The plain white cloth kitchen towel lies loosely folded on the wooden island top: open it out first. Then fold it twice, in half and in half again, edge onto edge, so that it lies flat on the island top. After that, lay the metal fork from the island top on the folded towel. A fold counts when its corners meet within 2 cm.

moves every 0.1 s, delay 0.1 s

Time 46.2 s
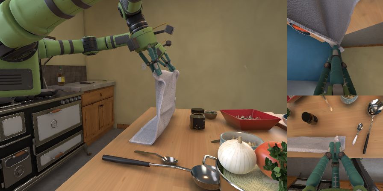C509 R513505408539592500517493402005e491454338 L539502494568573500440556557004e432472497

R519559493 L516562496
R512550495 L510553497499500497500
R508539497 L506540498
R505524498 L503523500
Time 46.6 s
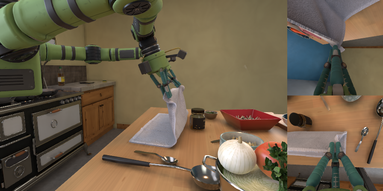C509 R521524405537593501518494402005e494463336 L546523492571571498442559556004e435484493

hold
hold
L500500500
hold
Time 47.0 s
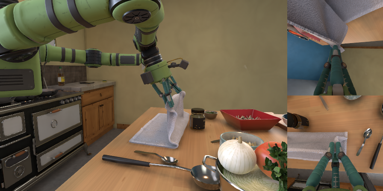C509 R522530405537593501518494402005e494466336 L547529492572570498443560556004e436487491

hold
hold
hold
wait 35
R493504502498501497500 L496504502501499503500
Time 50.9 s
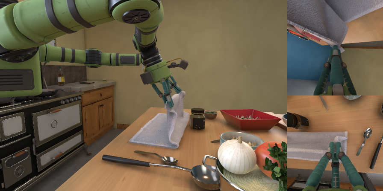C509 R522530405538593501518494402005e494466336 L547529492572570498443560556004e436487491

R486508505495501493500 L491509503502499507500
R475515509491502487500 L485515506504498512500
R468518512489502483500 L480521508506498515500
R464522514488502481500 L476525510506498516500
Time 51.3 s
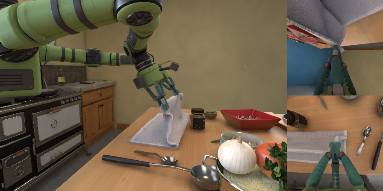C509 R517533407547588494515485402005e496466341 L543533493565576501437553557004e436487491

R465526514488502482500 L474528511506498516500
R467530513489502484500 L474532511504498514500
R470533512490502486500e495525568 L474534511503499513500
R473533511491502487500 L475535510502499511500
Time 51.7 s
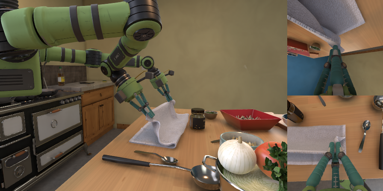C509 R504543411564575480507469405005e498470363 L535543497550586508427537558004e437488490

R476533510492502489500e487524557 L478534509502499509500
R483530507e486518544 L484531506501499506500
R490526504e491512527 L490527504
R495520502 L495521502
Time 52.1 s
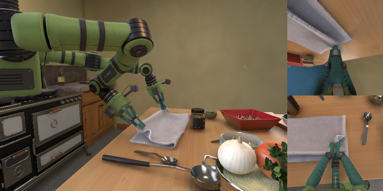C509 R497554415572564473501460408005e494478384 L527554500541591510423528558004e435492491

R497515500500500500500 L498515501
R499508500 L499509500
hold
hold
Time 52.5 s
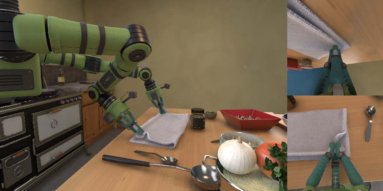C509 R496559415572564473501460408005e493482388 L526560500540591510423528558004e435495491

hold
hold
R500500500500500500510
R500498499500500500513
R499497499
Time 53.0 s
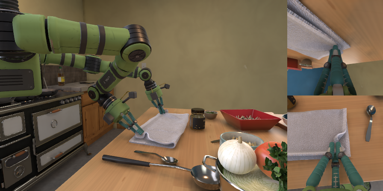C509 R496559415572564473501460408007e493482388 L526560500541591510423528558004e435495491

R499495498500500500508
R498495494
R497495488
R495495480
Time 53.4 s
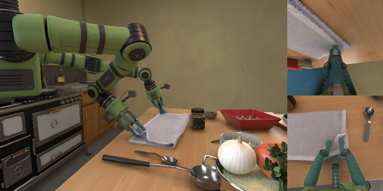C509 R495558414572564473501460408026e493481387 L526560500541591510423528558004e435495491

R493495473500500500504
R491495470
R491494470500499501505
R498486474499496506500
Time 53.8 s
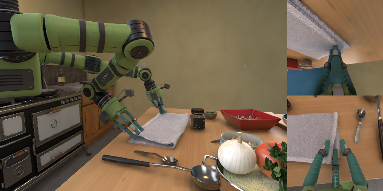C509 R493556406572565473501461408030e495480382 L526560500541591510423528558004e435495491

R507477480499492514505
R517467486498488520500
R521463491498485524503e498449425
R520466494498486522500
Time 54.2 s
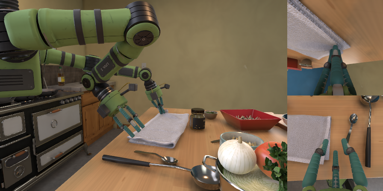C509 R494549398564573478514460409040e498470367 L526560500541591510423528558004e435495491

R515472497499489517500
R509483499500493510500
hold
hold
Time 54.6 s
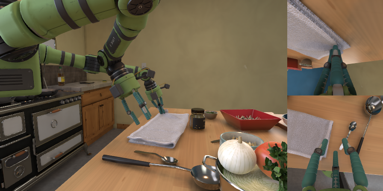C509 R500539396549586485535465413043e495459346 L526560500541591510423528558004e435495491

hold
hold
R498503504502504502500
R495507509506508504500
R491511515511514506500
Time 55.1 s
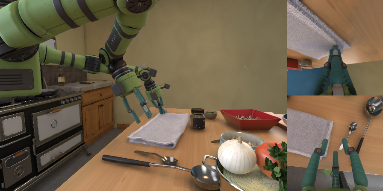C509 R500538397548587486536466413043e495459346 L526560500541591510423528558004e435495491

R488515519515518508500
R487516522517520509500
R486517523518521510503
R486516523518521510500e503515499
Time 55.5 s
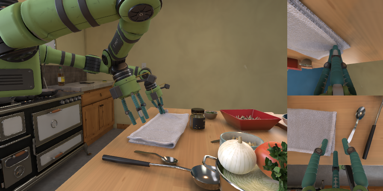C509 R497543403538592492520483404043e496463347 L526560500541591510423528558004e435495491

R487517523517521510500e503515499
R488518520516518509500e502516498
R490521517513515507500
R494523511509510505500
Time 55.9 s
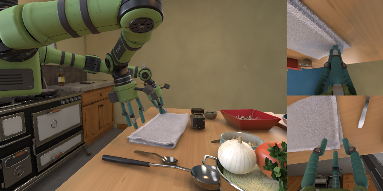C509 R492549411526597503496505400046e497469347 L526560500541591510423528558004e435495491

R497525506
R499523502
R499518501
R499510500
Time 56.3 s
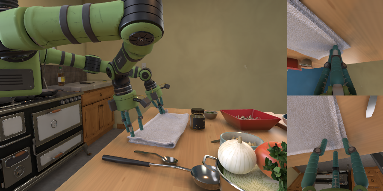C509 R490557414522597509486512402046e498475347 L526560500541591510423528558004e435495491

R500504500
hold
hold
hold
